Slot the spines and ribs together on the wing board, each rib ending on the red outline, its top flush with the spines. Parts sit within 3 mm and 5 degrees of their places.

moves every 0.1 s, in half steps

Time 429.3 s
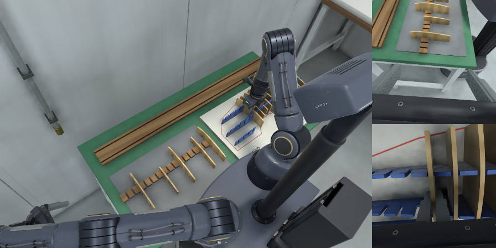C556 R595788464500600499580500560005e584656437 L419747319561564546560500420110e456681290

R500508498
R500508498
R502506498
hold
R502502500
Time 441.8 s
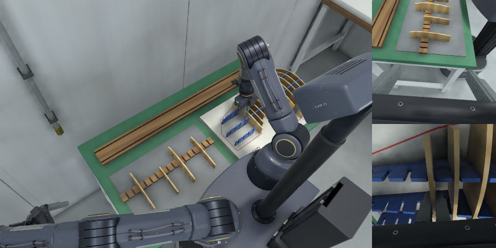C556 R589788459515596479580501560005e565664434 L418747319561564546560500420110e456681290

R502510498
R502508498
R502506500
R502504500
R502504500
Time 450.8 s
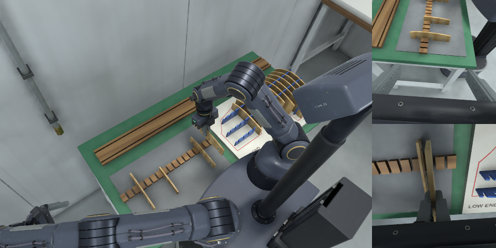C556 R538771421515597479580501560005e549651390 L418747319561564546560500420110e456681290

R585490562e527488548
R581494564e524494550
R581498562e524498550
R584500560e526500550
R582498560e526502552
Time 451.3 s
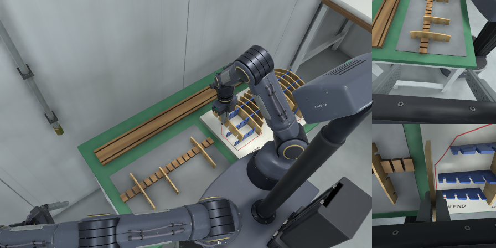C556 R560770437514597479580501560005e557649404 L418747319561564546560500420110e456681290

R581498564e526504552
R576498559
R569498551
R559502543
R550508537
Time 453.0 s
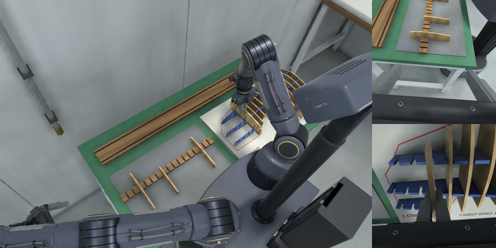C556 R582777454515597479580501560005e565655424 L418747319561564546560500420110e456681290

R500510498
R502510500
R502510500
R502510500500500500500
R502510500
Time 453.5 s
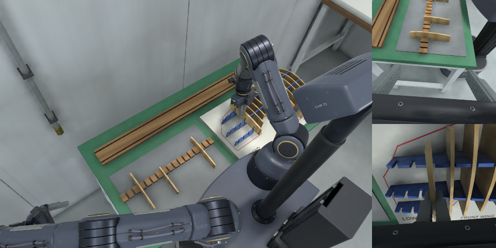C556 R582780454515597479580501560005e565657426 L418747319561564546560500420110e456681290

R502510500
R502510498
R502510498
R502512498
R502512500e487514505
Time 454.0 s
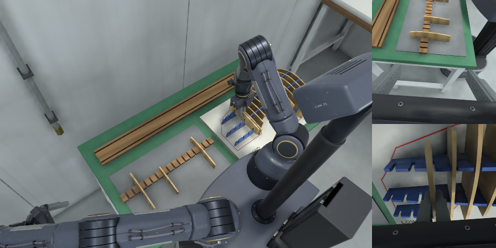C556 R582783454515597479580501560005e564659427 L418747319561564546560500420110e456681290

R502510500e487512503
R502506500e495508505
R502504500e499504504
hold
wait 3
R504500501
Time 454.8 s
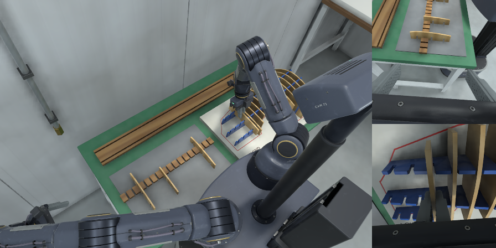C556 R582784454515597479580501560005e562660428 L418747319561564546560500420110e456681290

R504504501
R502506500
R502508498
R502508498
R504508499
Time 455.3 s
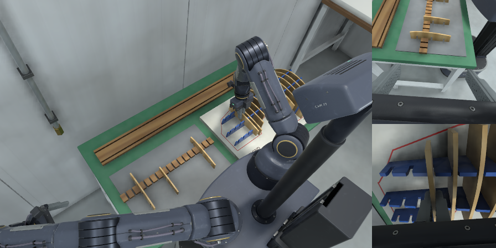C556 R582786454515597479580501560005e562661429 L418747319561564546560500420110e456681290

R504508501
R502510500
R502510500
R502510500
R502508500
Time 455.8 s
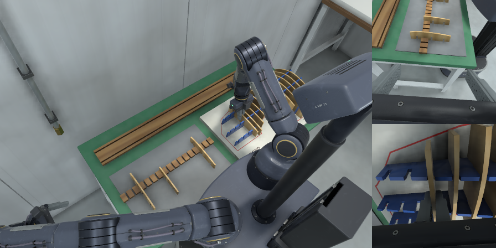C556 R582789454515597479580501560005e562663431 L418747319561564546560500420110e456681290

R502508500
R502508500
R502506500
R502504498
R502504498
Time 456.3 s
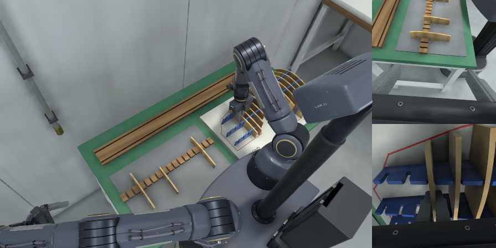C556 R582791454515597479580501560005e562665432 L418747319561564546560500420110e456681290

R502504498
R502504498
R502504498
R502504498
R502504498
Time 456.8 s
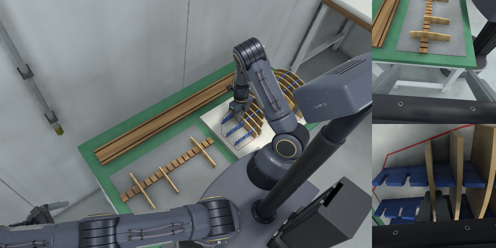C556 R582792454515597479580501560005e562666433 L418747319561564546560500420110e456681290

hold
hold
R502502498500500500514
R502502498500500500511
hold
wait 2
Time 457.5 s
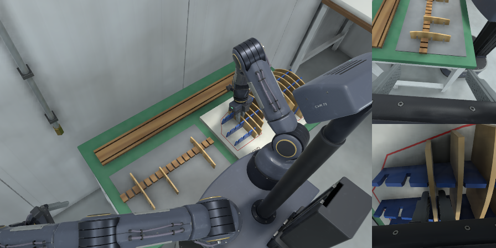C556 R582793454515597479580501560016e561666433 L418747319561564546560500420110e456681290

hold
R502496500
R502486500
R502472498
R502456498
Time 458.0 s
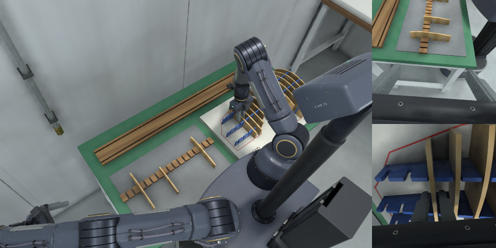C556 R582788454515597479580501560016e562664431 L418747319561564546560500420110e456681290

R496446497
R480450486
R461462472500500500505
R440480453e468484446
R429496440500500500503e456494444
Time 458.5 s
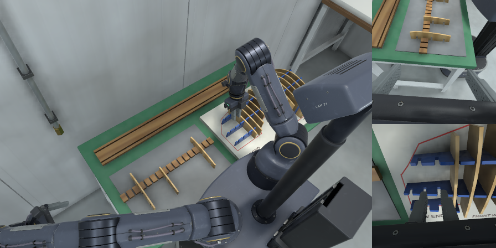C556 R572779446515597479580500560021e560655419 L418747319561564546560500420110e456681290

R421502437
R417502438
R415502436
R414502431
R417500436
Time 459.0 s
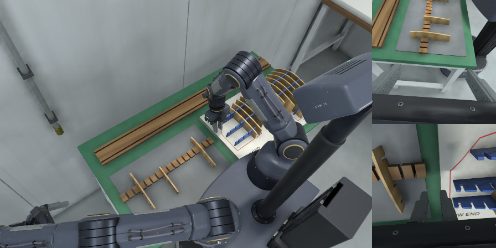C556 R548779428515597479580500560019e550655404 L418747319561564546560500420110e456681290

R418500440500500500503e467512440
R419500436e468514438
R418500434498500502504e473514441
R415500436
R414500439500500502505
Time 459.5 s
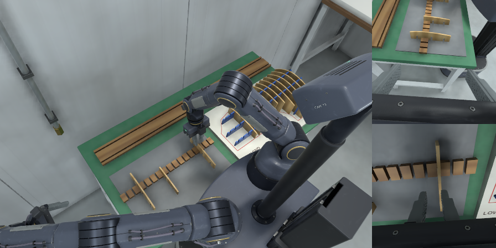C556 R525780411516597479580500560024e542658388 L418747319561564546560500420110e456681290

R420500441
R423502439
R419502438
R415504438e473536454
R413506437
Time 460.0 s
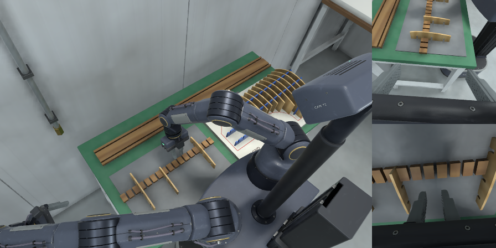C556 R502781395516597479580500560024e536665375 L418747319561564546560500420110e456681290

R411508435500500500503
R419504436
R424502435500500502505
R420502432e477550471
R417502436e475558474
